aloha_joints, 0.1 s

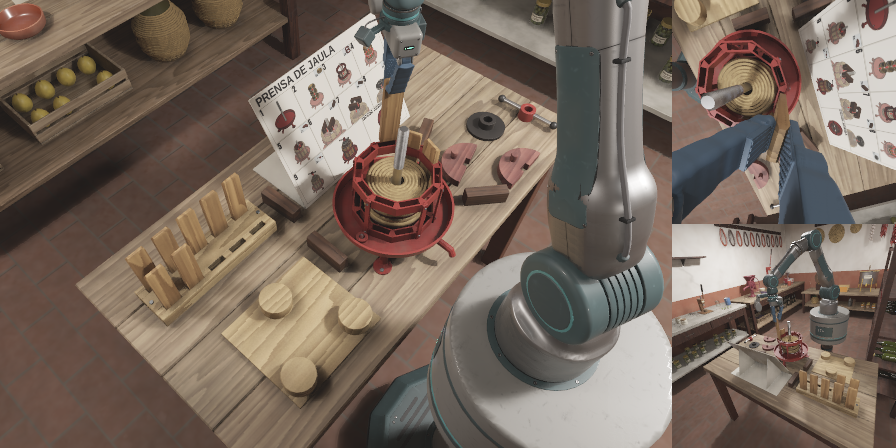R joints 28 24 103 0 53 101, 497 -248 352, 0 0 -100, 78 -63 0, 11. Torso joints 255. Base. Camera 98 430 1029, 35 -43 -83, -79 -62 -1
[0.491, 0.422, 1.792, 0.006, 0.924, 1.759, 0.12, 0.255, 0.000, 0.000, 0.000]

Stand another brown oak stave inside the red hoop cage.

[0.487, 0.426, 1.804, 0.005, 0.910, 1.763, 0.00, 0.255, 0.000, 0.000, 0.000]
